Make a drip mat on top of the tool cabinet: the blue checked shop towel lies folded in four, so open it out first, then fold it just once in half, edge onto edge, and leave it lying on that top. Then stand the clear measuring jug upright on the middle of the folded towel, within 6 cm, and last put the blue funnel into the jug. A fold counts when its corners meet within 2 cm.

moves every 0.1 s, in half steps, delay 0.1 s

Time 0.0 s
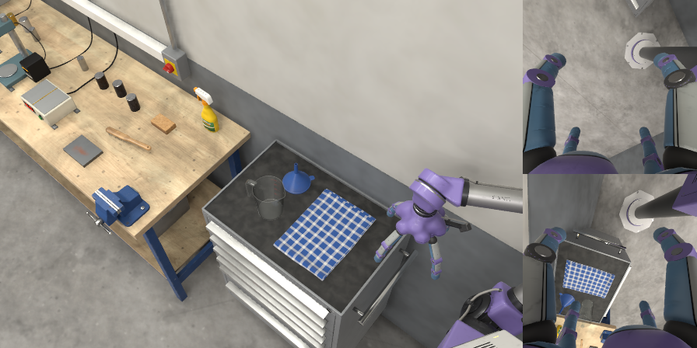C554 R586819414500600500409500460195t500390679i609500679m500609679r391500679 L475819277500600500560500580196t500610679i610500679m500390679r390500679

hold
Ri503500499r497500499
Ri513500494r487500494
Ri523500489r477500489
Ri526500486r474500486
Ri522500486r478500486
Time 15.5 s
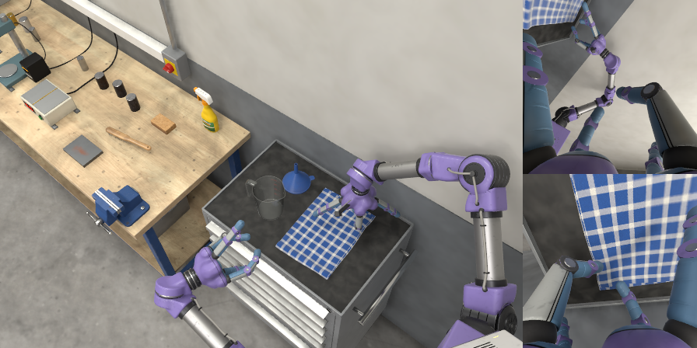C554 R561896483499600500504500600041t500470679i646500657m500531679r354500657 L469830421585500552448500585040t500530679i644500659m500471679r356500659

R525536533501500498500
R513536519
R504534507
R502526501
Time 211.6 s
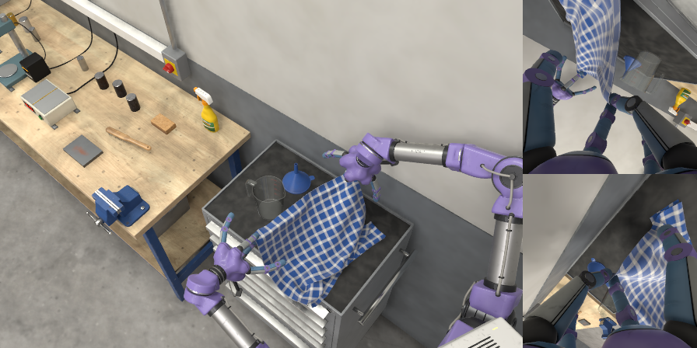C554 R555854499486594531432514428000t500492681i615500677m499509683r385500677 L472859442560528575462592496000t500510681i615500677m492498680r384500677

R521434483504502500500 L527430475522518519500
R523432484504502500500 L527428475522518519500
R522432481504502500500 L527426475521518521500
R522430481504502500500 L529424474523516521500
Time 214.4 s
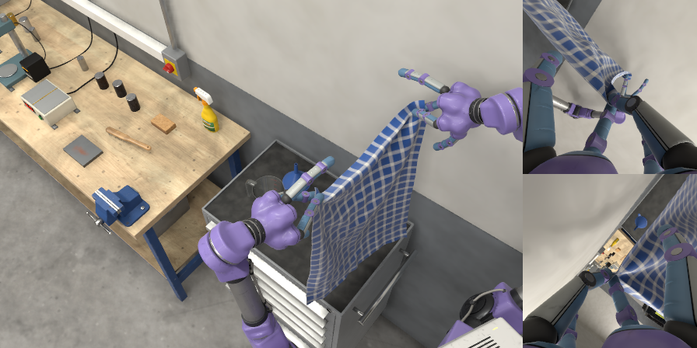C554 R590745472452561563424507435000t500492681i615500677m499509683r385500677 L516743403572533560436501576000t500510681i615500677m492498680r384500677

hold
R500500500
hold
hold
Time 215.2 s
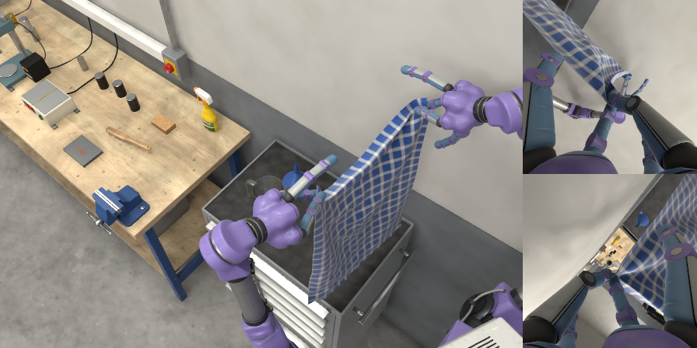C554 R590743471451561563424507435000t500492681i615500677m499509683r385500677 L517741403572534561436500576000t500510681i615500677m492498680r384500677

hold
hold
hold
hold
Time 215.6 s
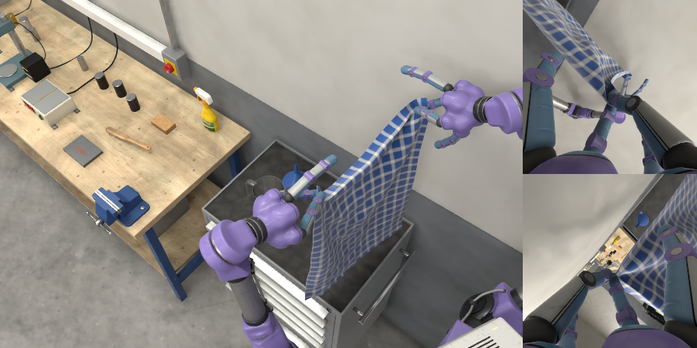C554 R590743471451561563424507435000t500492681i615500677m499509683r385500677 L517741403572534561436500576000t500510681i615500677m492498680r384500677

hold
hold
hold
hold
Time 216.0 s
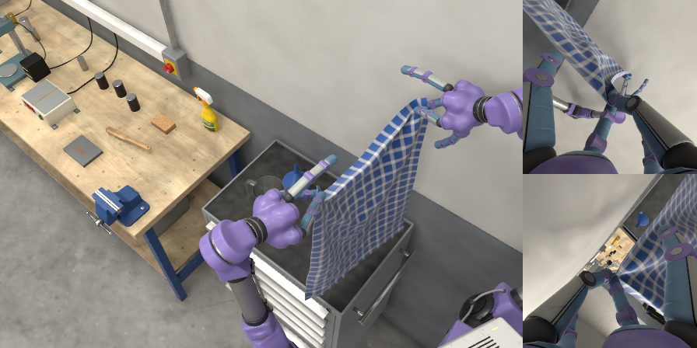C554 R590743471451561563424507435000t500492681i615500677m499509683r385500677 L517741403572534561436500576000t500510681i615500677m492498680r384500677

hold
hold
hold
hold
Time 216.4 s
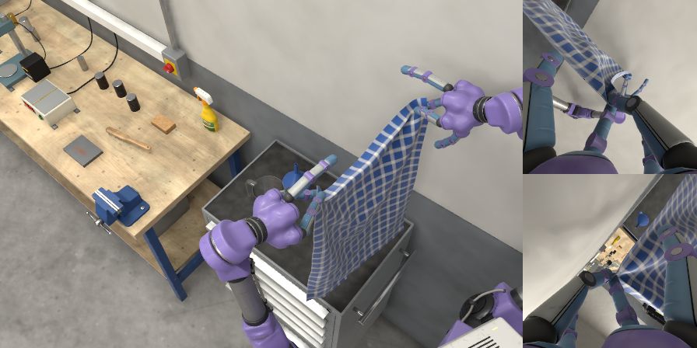C554 R590743471451561563424507435000t500492681i615500677m499509683r385500677 L517741403572534561436500576000t500510681i615500677m492498680r384500677

hold
hold
hold
hold
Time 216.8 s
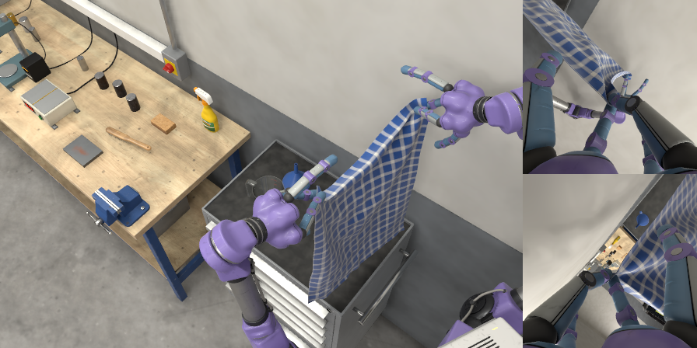C554 R590743471451561563424507435000t500492681i615500677m499509683r385500677 L517741403572534561436500576000t500510681i615500677m492498680r384500677

hold
hold
hold
hold
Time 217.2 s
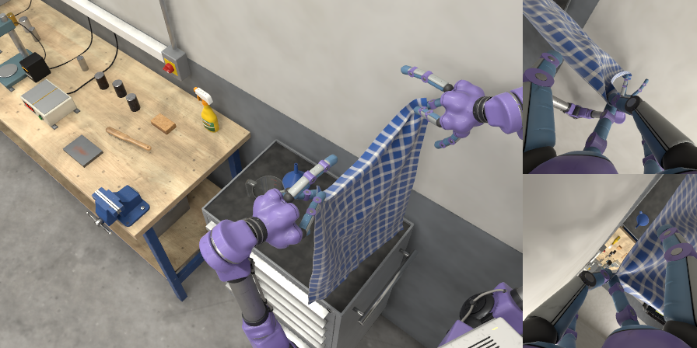C554 R590743471451561563424507435000t500492681i615500677m499509683r385500677 L517741403572534561436500576000t500510681i615500677m492498680r384500677

hold
hold
hold
hold
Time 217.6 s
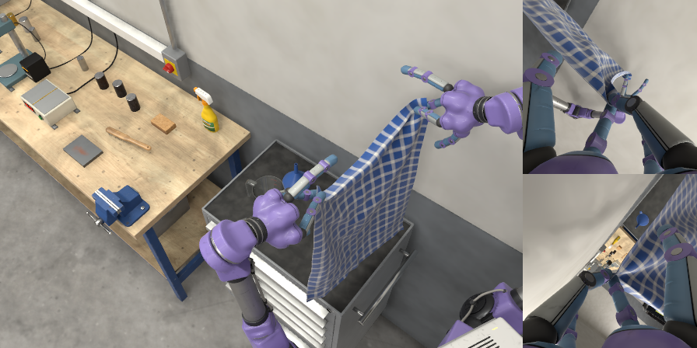C554 R590743471451561563424507435000t500492681i615500677m499509683r385500677 L517741403572534561436500576000t500510681i615500677m492498680r384500677

hold
hold
hold
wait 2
R496514505499502497500 L498514499500504500500
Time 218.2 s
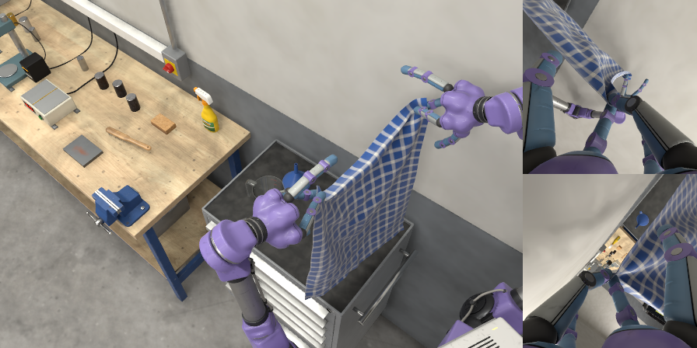C554 R590743471451561563424507435000t500492681i615500677m499509683r385500677 L517741403572534561436500576000t500510681i615500677m492498680r384500677

R491526509495504496500 L495530496499506497500
R487534514494504495500 L492538499500508496500
R487534514494504493500 L490540498500508496500
R484536515494504493500 L490540502499508497500
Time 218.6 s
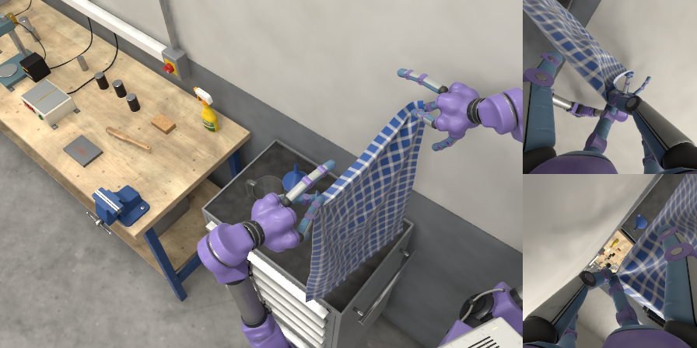C554 R589748473454563562423507436000t500492681i615500677m499509683r385500677 L516746402575532558438501579000t500510681i615500677m492498680r384500677

R481536518496502494500 L484542510501504498500
R475542526496502494500 L475544522503500499500
R470546533496504494500 L469546530506498501500
R466548535496504494500 L466548535508496501500
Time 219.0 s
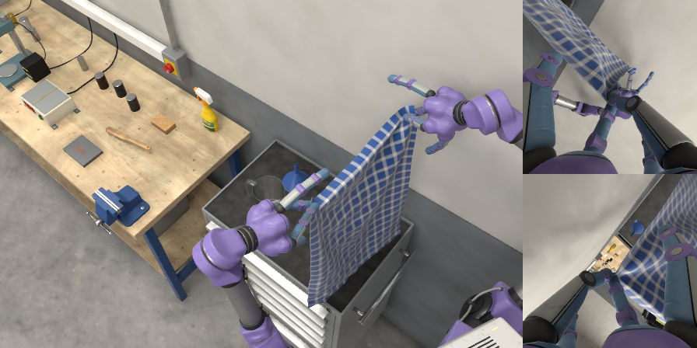C554 R585756477458567561422508437000t500492681i615500677m499509683r385500677 L513755404577530556440501580000t500510681i615500677m492498680r384500677

R466548535498504495500 L466550535505496502500
R466548535500502496500 L468548536505496502500
R466548535500502496500 L466548535505494502500
R466548535500504496500 L465548535505494502500
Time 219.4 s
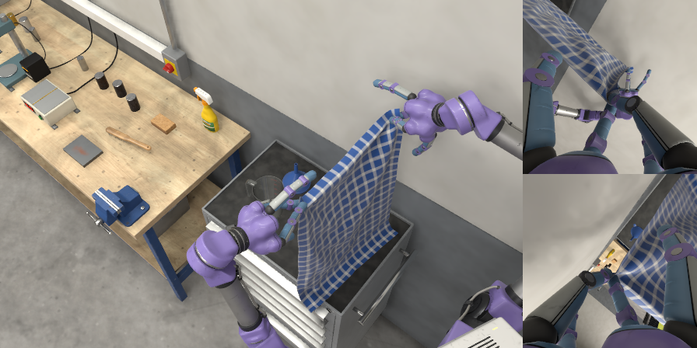C554 R578766484462570560421510439000t500492681i615500677m499509683r385500677 L506765412575529560439497579000t500510681i615500677m492498680r384500677

R466546535502504496500 L466548535505494502500
R467546534502502496500 L466548535505494502500
R467548534501502498500 L466548535505494502500
R466548535501504498500 L466548535505494502500
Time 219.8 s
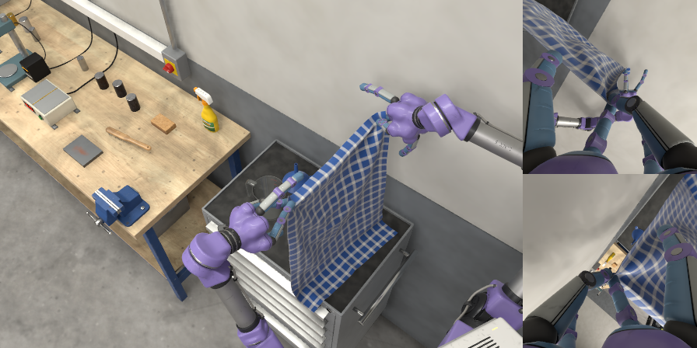C554 R571777492466571561421513441000t500492681i615500677m499509683r385500677 L498775420572527564436493576000t500510681i615500677m492498680r384500677

R466548535 L466548535505494502500
R466548535 L467548534505494502500
R466548535503502499500 L467548534504492502500
R469546534 L469546534504492502500
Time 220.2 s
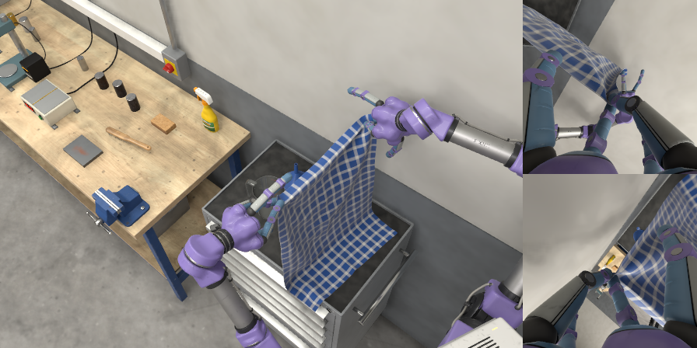C554 R564786498467572562420513442000t500492681i615500677m499509683r385500677 L492784426570526567433489574000t500510681i615500677m492498680r384500677

R471544531502502501500 L470544533505494502500
R471542531 L471544531505494504500
R471542531502500501500 L471544531503492503500
R471542531504500502500 L471542531503492503500
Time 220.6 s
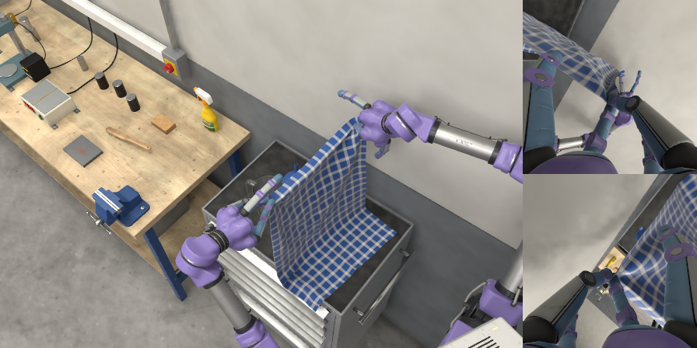C554 R557797507468571563419514443000t500492681i615500677m499509683r385500677 L485795434566525571430485570000t500510681i615500677m492498680r384500677

R473544532 L473544532505492504500
R473544532503500503500 L473542530505492504500
R472542529 L472544529503492503500
R472542529504500502500 L473544532503492503500
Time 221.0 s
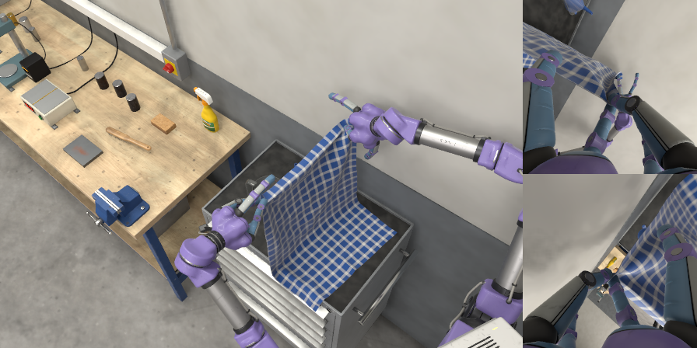C554 R552805512468570563419514443000t500492681i615500677m499509683r385500677 L479803440562524574427482566000t500510681i615500677m492498680r384500677

R471544531504500502500 L473544532505490504500
R473544532503498503500 L471544531504490506500
R473542530503498503500 L473544530502490505500
R473542530503498503500 L473542530504490506500
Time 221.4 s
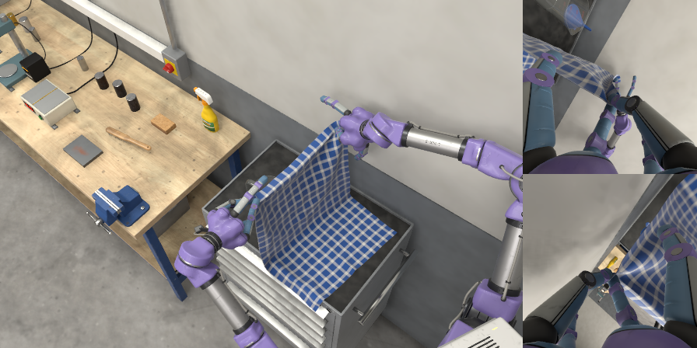C554 R545814519467569565419514443000t500492681i615500677m499509683r385500677 L473812447557524579424478562000t500510681i615500677m492498680r384500677

R471542531504498502500 L473542530504488506500
R473544532505498502500 L471542531504488506500
R473544530505498504500 L473542530501490507500
R478536525503498503500 L478536525501490507500
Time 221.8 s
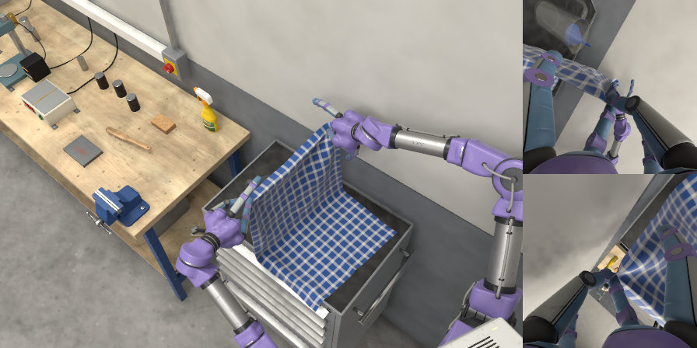C554 R539824526464566566420513442000t500492681i615500677m499509683r385500677 L466823454550524583421473555000t500510681i615500677m492498680r384500677

R483526519502498501500 L485526519502492505500
R491514511502498501500 L491516511501494503500
hold
R500500500
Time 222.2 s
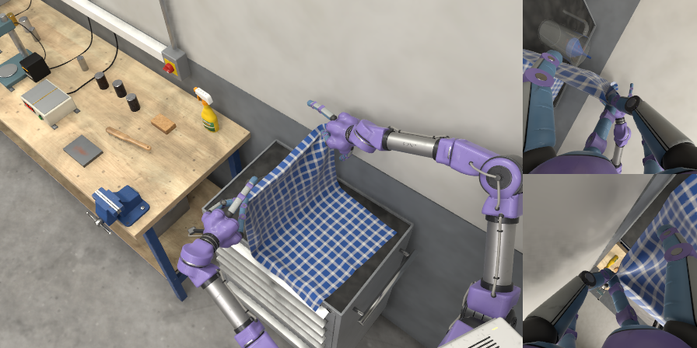C554 R535830531462565566420513441000t500492681i615500677m499509683r385500677 L462829459545525586419470551000t500509681i615500677m492498680r384500677

hold
hold
hold
hold
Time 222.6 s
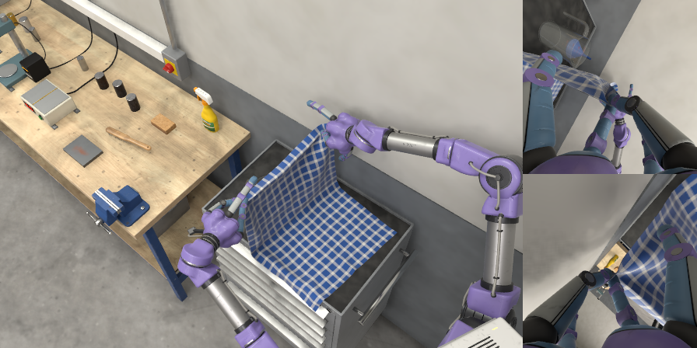C554 R535830531462565566420513441000t500492681i615500677m499509683r385500677 L462829459544525586419470550000t500509681i615500677m492498680r384500677

hold
hold
hold
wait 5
R507506485496502498500 L507508490505506504500
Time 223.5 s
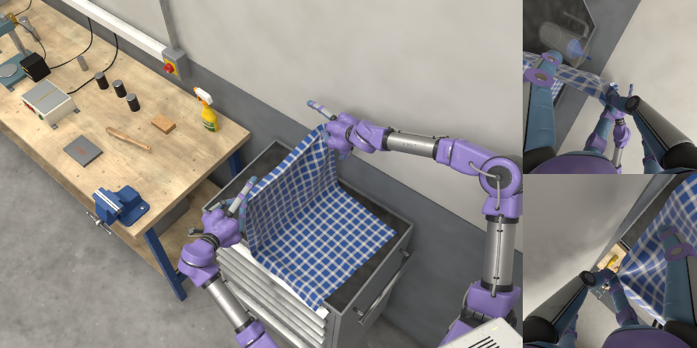C554 R535830531462565566420513441000t500492681i615500677m499509683r385500677 L462829459544525586419470550000t500509681i615500677m492498680r384500677

R515514472492502494500 L516516479507514508500
R522520462489502491500 L523522469509518509500
R526526457485504489500 L525524465513520510500
R527528455485504489500 L525530463515522511500
